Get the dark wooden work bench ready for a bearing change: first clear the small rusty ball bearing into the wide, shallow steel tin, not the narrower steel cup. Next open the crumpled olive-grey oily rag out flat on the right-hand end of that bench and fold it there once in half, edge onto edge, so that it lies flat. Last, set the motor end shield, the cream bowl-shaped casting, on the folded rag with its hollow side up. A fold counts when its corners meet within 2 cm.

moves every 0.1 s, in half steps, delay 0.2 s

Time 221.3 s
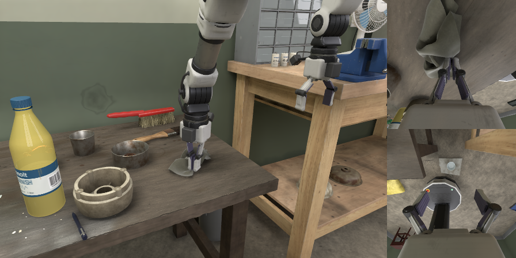C522 R588551420500600500590500543096e604432379 L504592411498600501587503450003e521476363

hold
L496482500
L491456501
L489422502500502500500
L493398500500506500500
L503384493499516498500
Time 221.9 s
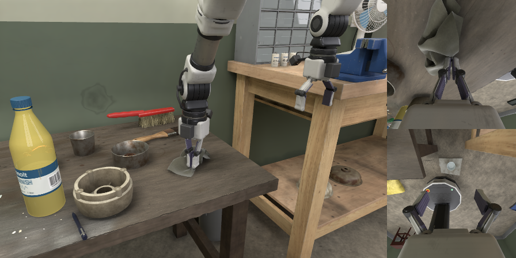C522 R588552421500600499590500544096e604432379 L503588412498600501587502450003e521473362

L514384484498528497500
L520386479498536497500
L522388475497538499500
L526396470497536499500
L529404463496534498500
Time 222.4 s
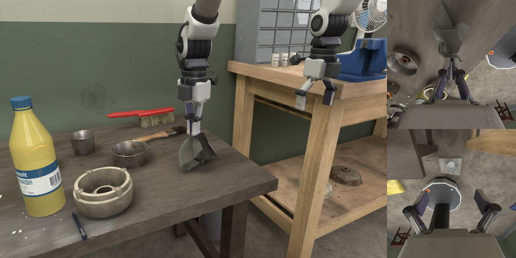C522 R588551420500600500590500544096e604431379 L504561409499600501577501436003e525450356

L529424463498528497500
L523448469499520498500
L514474480
hold
hold
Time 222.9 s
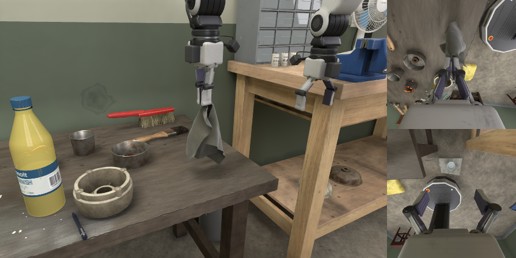C522 R588551420500600500590500544096e604432379 L511540402500600501557501418003e535432347

hold
hold
hold
hold
hold
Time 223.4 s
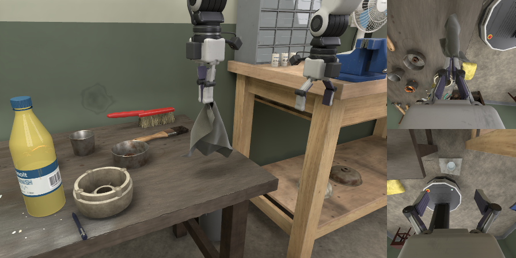C522 R588551421500600500590500544096e604431379 L511539401500600500556500417003e535431347

hold
hold
hold
hold
hold
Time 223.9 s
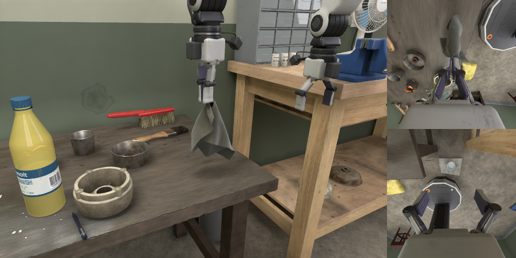C522 R588551420500600500590500544096e604431379 L511539401500600500556500417003e535431347

hold
hold
hold
hold
hold
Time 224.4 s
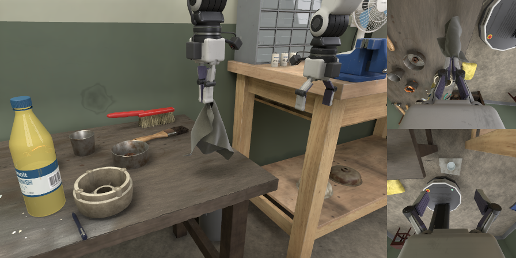C522 R588551420500600500590500544096e604431379 L511539401500600500556500417003e535431347

hold
hold
hold
hold
hold
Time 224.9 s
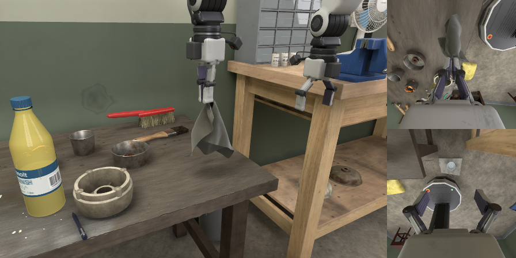C522 R588551420500600500590500544096e604431379 L511539401500600500556500417003e535431347

hold
hold
hold
hold
hold
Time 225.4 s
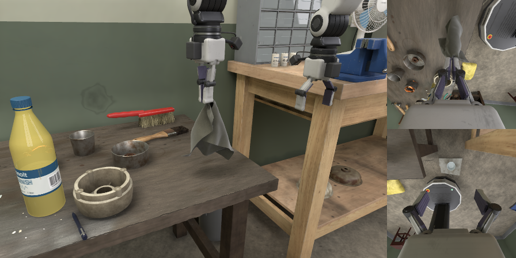C522 R588551420500600500590500544096e604431379 L511539401500600500556500417003e535431347

hold
hold
hold
hold
hold
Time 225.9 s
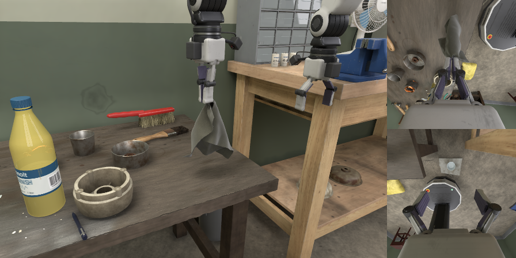C522 R588551420500600500590500544096e604431379 L511539401500600500556500417003e535431347

hold
hold
hold
hold
L502502499
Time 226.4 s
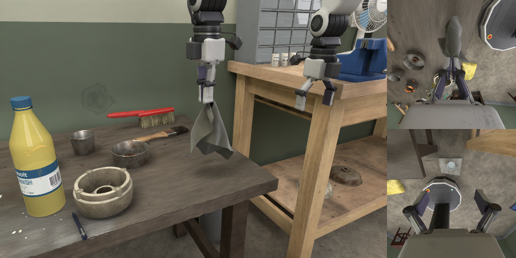C522 R588551420500600500590500544096e604431379 L511539401500600500556500417003e535431347

L498520501503502501500
L498542504507502503500
L496560509508500505500
L494566513510500505500
L493566516510500505500
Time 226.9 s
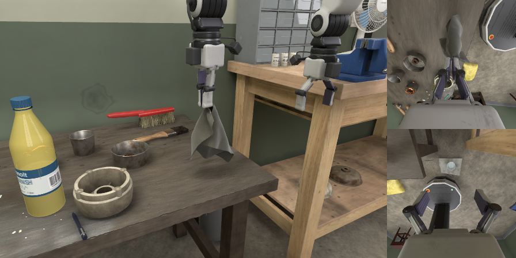C522 R588551420500600500590500544096e604431379 L511543401500600502555502417003e534433348

L492560517510500505500
L491554520509500504500
L489552521509500504500
L489550523508500505500
L488546526508500505500
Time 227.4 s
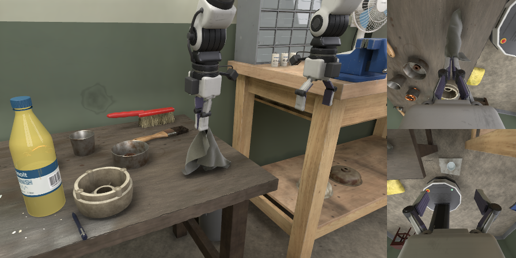C522 R588551420500600500590500544096e604431379 L509560406496599509555510417002e531444354

L485542530509500504500
L481542535510500505500
L478540541510500505500
L477538547510500505500
L476536552510500505500
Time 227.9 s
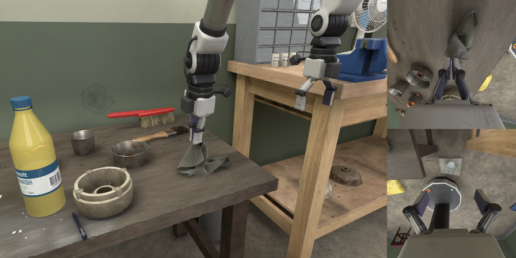C522 R588551420500600500590500544096e604431379 L505572414493598516555517418002e527456359

L474536553510498505500
L474536553510498505500
L474534553512500504500
L475532551512500504500
L478528544510500505500
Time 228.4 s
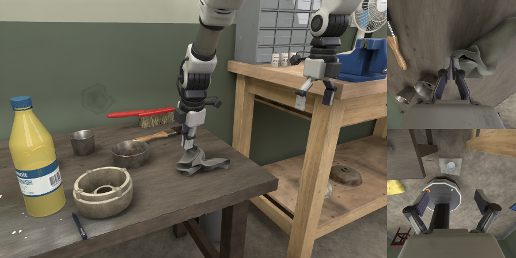C522 R588551421500600500590500544096e604431379 L498583427489597523555525420002e522473362

L481524538
L483518534504500502509
L487510524
L491502515503500501520
L494500509
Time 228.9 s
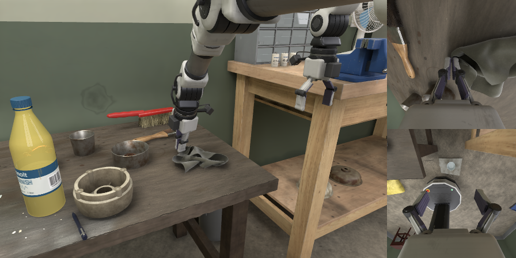C522 R588551420500600500590500544096e604431379 L493590439487595528554531421004e519491363

L494502509501500502514
L492500510
L493500507500500500500
L496500505
hold
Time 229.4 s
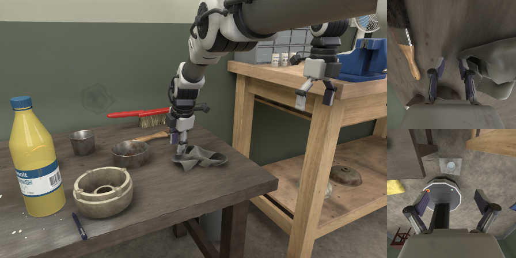C522 R588551420500600500590500543096e604432379 L491590443486595529553532422035e518497362

hold
L502474496
L503450493500498500500
L504438488498482492500
L509448476493464485500
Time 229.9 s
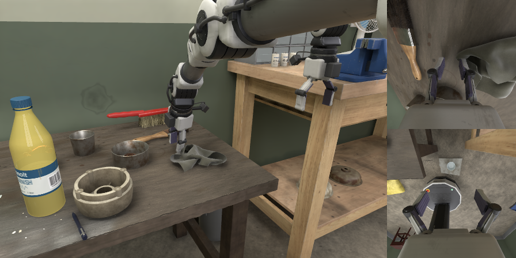C522 R588551420500600500590500544096e604431379 L490590444486595529554532422035e518498362

L510462470490448480500
L511472468488440477497
L510478463486434478500
L510478463486432481496
L511478460484432482500
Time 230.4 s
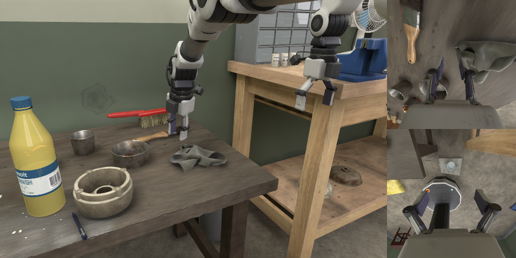C522 R588551420500600500590500544096e604431379 L491578439490597520580520443035e518485363

L511478460485432483500
L511478460486432488500
L511478460487432489500
L513476459491432494500
L513474459496434498497
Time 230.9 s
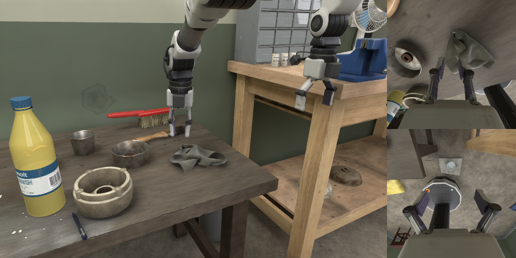C522 R588551420500600500590500544096e604431379 L494573430498600504600502498031e517479362

L511476468499446498500
L508482474499458498500
L505492485497476499500
L503496493
hold
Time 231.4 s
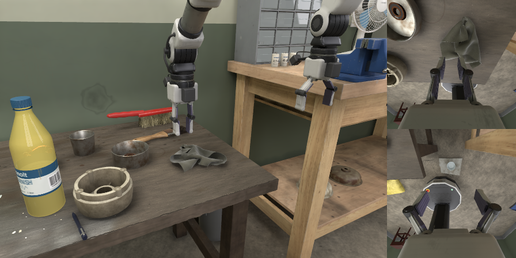C522 R588551420500600500590500544096e604431379 L496568421500600501588500548028e518467360

hold
hold
hold
R483502499496486505494 L501502495502518499500
R464506499491470508486 L502506492502536499500
R449510501488456512500 L501512490500550500500
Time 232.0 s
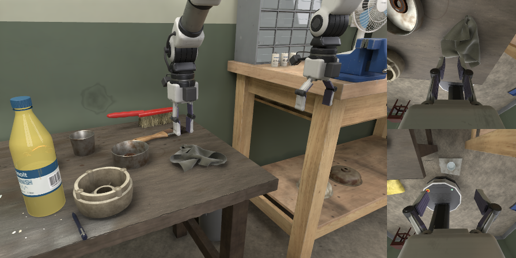C522 R588551420500600499590500544096e604431379 L496567421500600500586500550028e518467360

R442512500491450515489 L502514487500560500500
R437514501493448519500 L502514485500564500500
R434514500495446522490 L502512485501564502500
R434514500496446524500 L502512485501564502500
R436516499498446524491 L502514487500564500500
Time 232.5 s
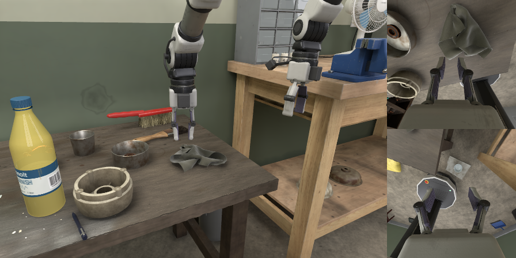C522 R573555421491599489563515576071e600438382 L497571418500600500600500503028e518467360

R436520499501446525500 L502514487500566500500
R435524497501448525492 L502514487500566500500
R435528493503448524500 L502514485500564500500
R434532491504448526493 L502514485500564500500
R433538490506450529500 L503514486500564500500
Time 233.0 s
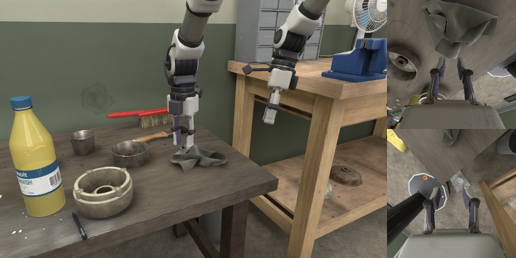C522 R556560421478596480517524596049e596448385 L497575415500600500585500447028e518467360

R434544488507450531493 L503514486500564500500
R437548485508450533500 L503514486500566500500
R438550484508452533493 L502512487500566500500
R440550483508454533500 L503512486500564500500
R446546484510458531497 L503514486500562500500
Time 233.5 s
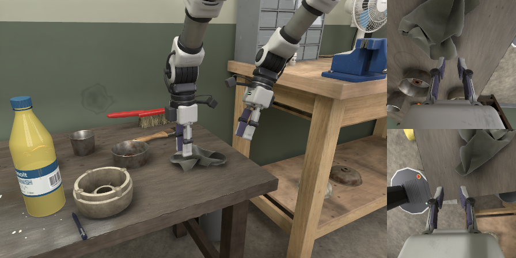C522 R538571418466590473468516593032e591464389 L497579412501600500541500409028e517468360

R457538487509468527500 L503510489500550500500
R470526490507478519500 L502506492500536500500
R485514495505488511500 L501502495501520502500
hold
L502498499500500500500
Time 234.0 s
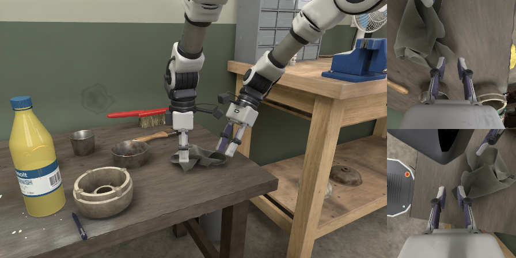C522 R527582415457584466439501579026e589480391 L497582409501600500497500400028e516469360

hold
hold
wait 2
R503496498
R505496497
hold
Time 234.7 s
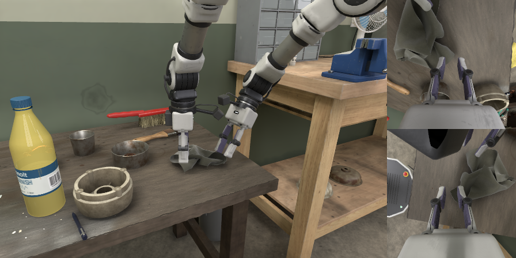C522 R526582415456583467439500579026e589481391 L497583409500600500496500400028e516469360

hold
hold
R501512497502498496500 L502514496503500501503
R501528497504498491500 L502528496504500500500
R501534497503500493500 L502534496504500500500
R502530499503502498500 L500528500
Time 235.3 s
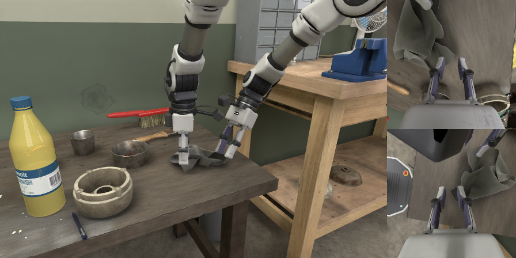C522 R527583415458585467438500579026e589482391 L497585409500600501496501400031e516470360

R503526498 L501526497
R502522499504500500492 L502522499501500502489
R501514502 L502514499
R498504504502500499484 L503504501500500500481
R496504505
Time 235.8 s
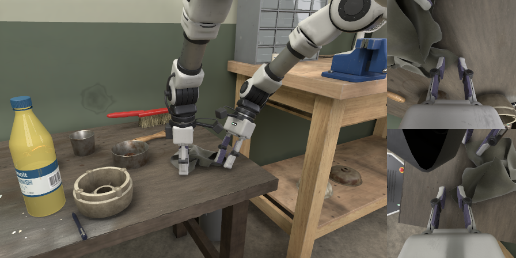C522 R526591415460586470439499579022e589489391 L497592409500600503496503400023e515476361

R496502505500500500495 L501504502500500500494
R496502505498500501495 L501504502500500500495
R498502504
R498502504 L501504502
R498502504 L502504503
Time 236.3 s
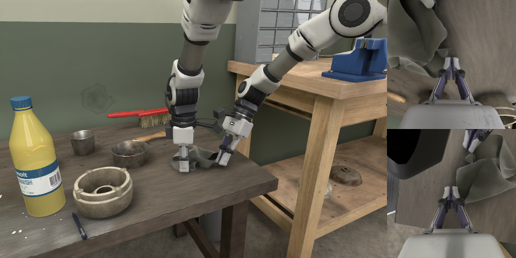C522 R525591417460586469439500579002e589492392 L497592410500600502496502400002e515477361

hold
hold
hold
R505484509503498498500 L499484503
R508464521508494498500 L496460509497502499500
R511438533511490495500 L493434519497504499500
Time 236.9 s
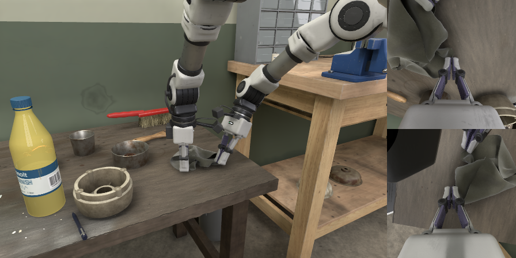C522 R524591418460586469439499579002e590494392 L497592410500600503496503400002e515477361

R512422542516488495500 L491420524498506501500
R507416554521488496500 L485416533502506503500
R499420559526490500500 L479420543505506504500
R490426567532492502500 L473426552508506505500
R482430570535492504500 L470430558510506505500
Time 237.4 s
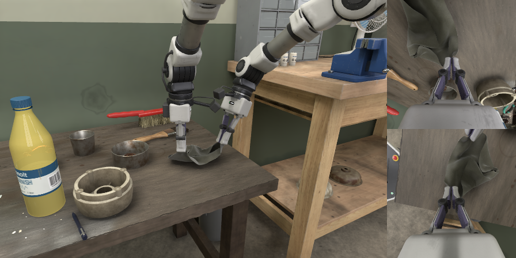C522 R526576428465591477432493573002e590482392 L495576416500600502493502400002e516469360

R479432569536492506500 L469432561511506507500
R479432569536492506500 L471434560511506507500
R481438565535492504500 L472440554511504507500
R483444560532494502500 L475446551510504505500
R486458546524496502500 L479458539509504504500
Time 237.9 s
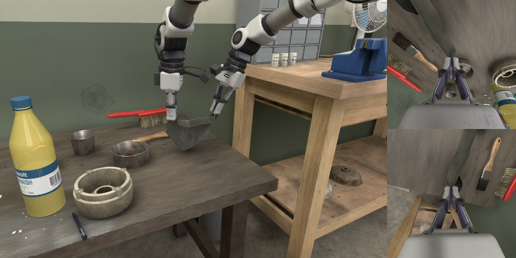C522 R522558446463593502428470562002e591475392 L487558431495599510487509401002e515468359

R493470530517498501500 L486470527507504503500
R499484514 L496484512504502502500
R502492503504500502500 L501492502
hold
hold
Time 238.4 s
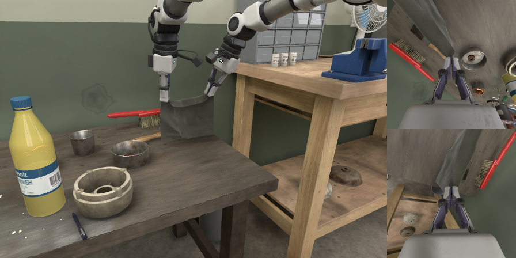C522 R518548458462591518426458553002e591476392 L482549441492598516483515402002e513475360

hold
hold
R504498495 L503498493
R505498492 L505498492
hold
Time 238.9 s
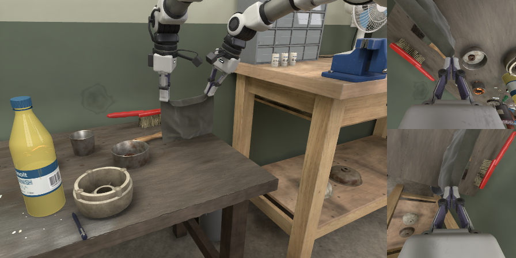C522 R518548458461590518426458552002e591476392 L482549441492598517483515403002e513475360

hold
hold
hold
hold
hold
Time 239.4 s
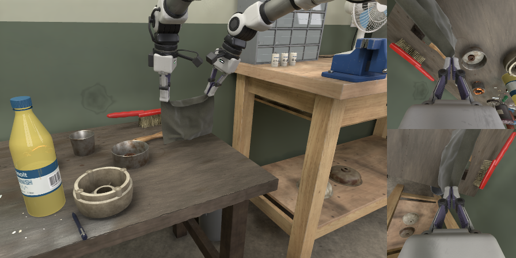C522 R518548458461590518426458552002e591475392 L482549441492598517483515403002e514474360

hold
hold
hold
hold
hold
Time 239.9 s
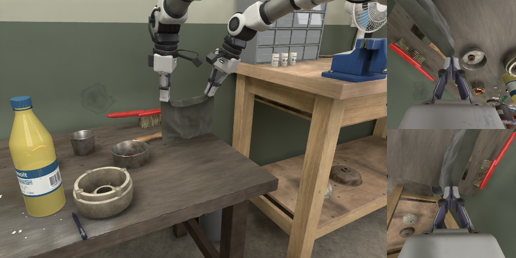C522 R518548458461590518426458552002e591475392 L482549441492598517483515403002e514474360

hold
hold
hold
hold
hold
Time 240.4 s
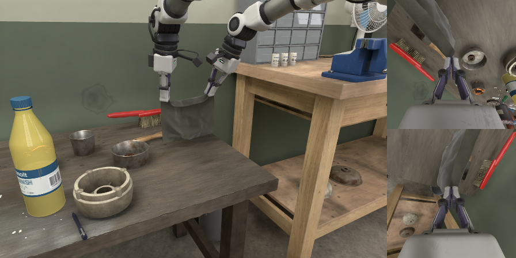C522 R518548458461590518426458552002e591475392 L482549441492598517483515403002e514474360

hold
hold
hold
hold
hold
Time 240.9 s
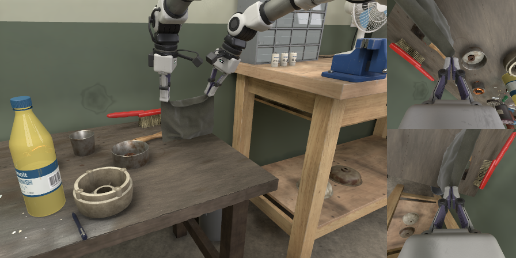C522 R518548458461590518426458552002e591475392 L482549441492598517483515403002e514474360

hold
hold
hold
hold
hold
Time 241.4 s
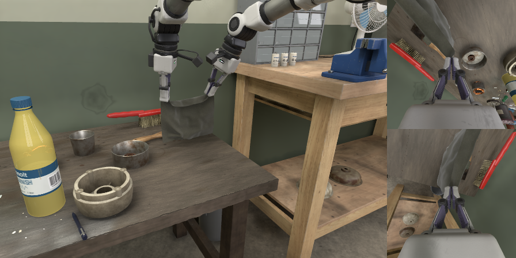C522 R518548458461590518426458552002e591475392 L482549441492598517483515403002e514474360

hold
hold
hold
hold
R509516485496498498500 L508514483
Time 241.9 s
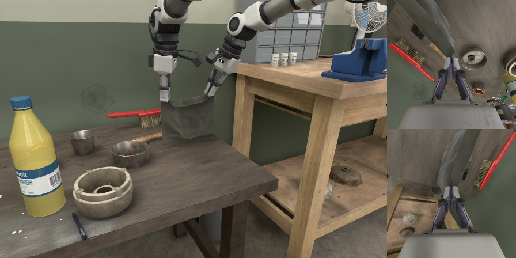C522 R518548458461590518426458552002e591475392 L482549441492598517483515403002e514474360

R516534472492496495500 L515534470497500499500
R522548459488494491500 L523548458493504497500
R526552451484490489500 L527554448491508496500
R529558447483486487500 L529556445492510498500
R529558445482486485500 L528558443492510498500
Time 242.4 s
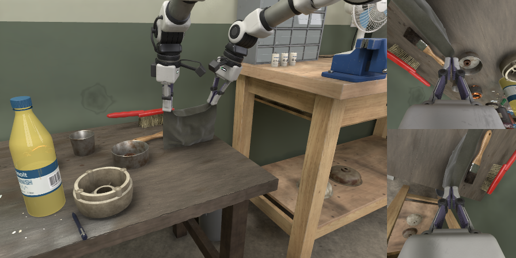C522 R521556452465593511423464553002e591476392 L485557435494599514482513402002e514471360

R529556445480486486500 L529556445491508496500
R529556445480486486500 L529558445491508496500
R529558447479484489500 L528558446491510496500
R529556447479484489500 L528558446491510496500
R530556446479486489500 L528556446491510496500
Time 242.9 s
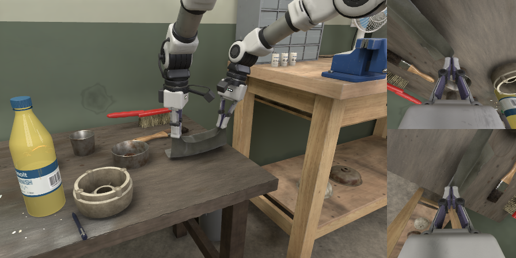C522 R527572438476597491413483547002e590482392 L492572421497600507474506404002e516468359

R527554448481488488500 L527552448491508496500
R523546453483488492500 L524546455493506497500
R519538462486490497500 L519538462
R516530469490490499500 L516530469
R515526475492492498500 L514524473
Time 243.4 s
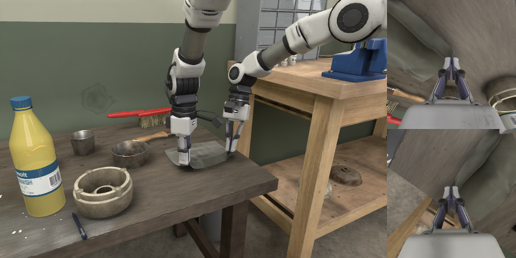C522 R533586426486595473407497537002e590494392 L498587408500600500467500405002e516471360

R510514482495494499500 L508514483
hold
hold
L502498499
hold
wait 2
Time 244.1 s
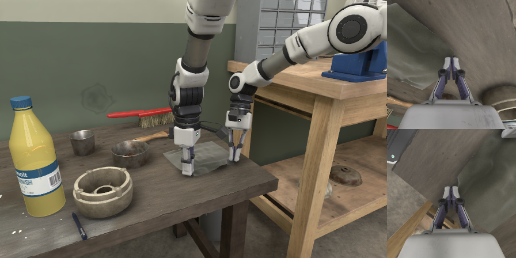C522 R535591422489594467406500533002e591500392 L500591404500600500467500405002e517472361

R503496498 L501498502
hold
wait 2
R500498488497500502500 L496500493
R495498480494500501500 L489500490
R492500475 L486500488
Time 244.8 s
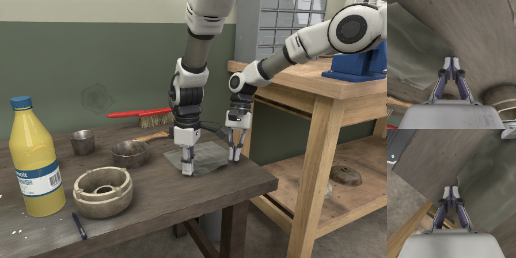C522 R535590422488594467406500533002e591500392 L500591405500600500467500405002e517473361

R495500477498500501512 L486500488500500500512
R506498482 L489500486
R514498489500500500524 L495500484500500500524
R518498491 L497500483
R519494493 L498496485
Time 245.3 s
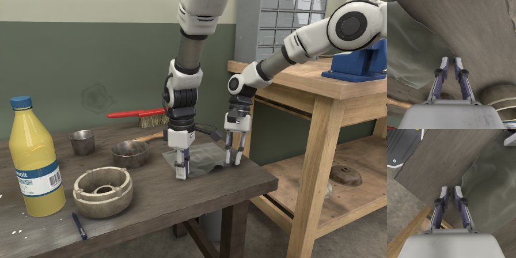C522 R534591418488593465406500533018e589498391 L496592402501600500467500405018e514472360

R511478495497500502500 L498480489
R505460497494500501500 L500462496
R503452498 L503452501
R503456498498500501500 L504456500
R503474498 L502474499
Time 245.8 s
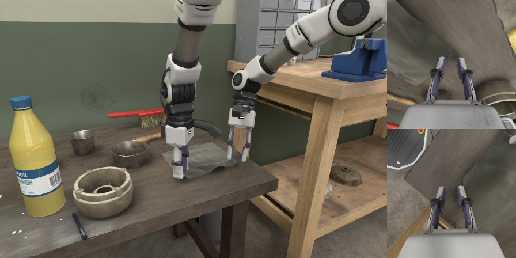C522 R536586417487592462406500533028e589491392 L495587399501600500467500405028e513468358

R501490497 L500490500
hold
L502498499
R506500499 L503500498
R511512503507500500500 L509512495
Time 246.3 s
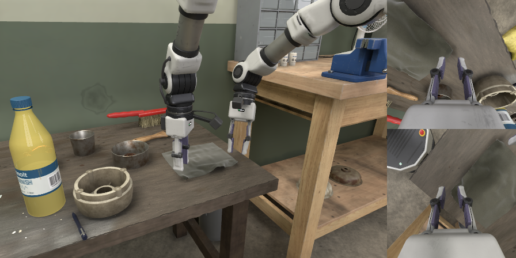C522 R536582417487592462406500533028e589486391 L495583399501600500467500405028e514463357

R516526507514500501500 L514526492503500501500
R513532506513500499500 L513532490
R509530504510500497500 L507528493
R505528501 L505526497502500499500
R502524499503500501492 L503524498502500499491
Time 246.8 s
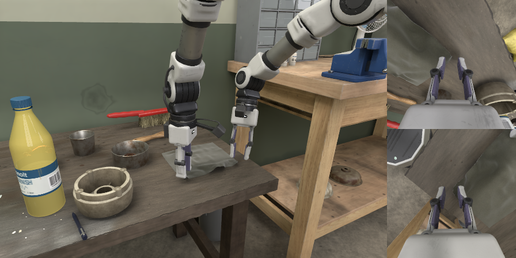C522 R538587418488594469406498533028e589486391 L497588398500600501467501405028e514466358

R499516498 L504516502
R496504500500500500483 L503506505500500500482
R496504500 L504504507
R496504500500500500490 L504504507500500500495
R494504501 L504504507500500500495
